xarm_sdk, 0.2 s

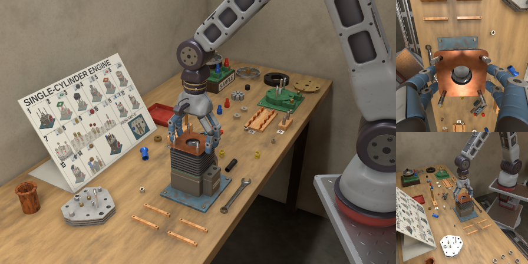R 714 -195 159, 3 4 -100, 84 -54 0, 93, tips 19 -55 147, 18 54 147, -18 54 147, -18 -55 147. Base. Camera 752 756 761, -4 -85 -52, -100 5 0
arm.set_servo_cartesian([714.4, -195.2, 158.6, 179.7, -2.6, 57.2])
arm.set_gripper_position(627)
arm.move_thumb(18.8, -55.2, 147.2)
arm.move_index(18.4, 53.9, 146.8)
arm.move_middle(-18.4, 53.6, 146.8)
arm.move_ring(-18.4, -54.8, 146.6)
base.move(0.0, 0.0, 0.0)

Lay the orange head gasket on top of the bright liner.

arm.set_servo_cartesian([714.4, -195.2, 152.1, 179.7, -2.6, 57.3])
arm.set_gripper_position(526)
arm.move_thumb(18.9, -52.9, 147.4)
arm.move_index(18.4, 49.9, 147.0)
arm.move_middle(-18.4, 49.2, 147.6)
arm.move_ring(-18.4, -50.0, 146.9)
